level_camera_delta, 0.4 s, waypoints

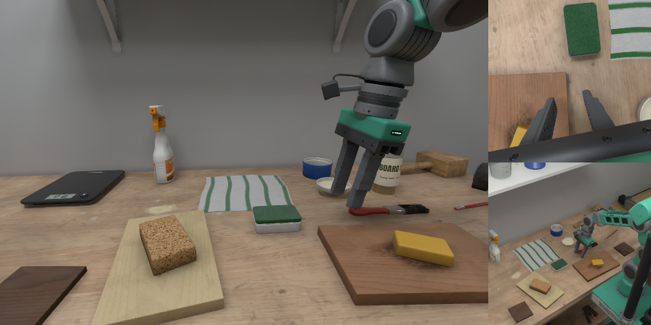R 184 186 404, -16 99 6, -19 -9 98, 42. Camera 1150, 0 30 95, 100 1 0

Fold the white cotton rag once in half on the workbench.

R444511554501455487492
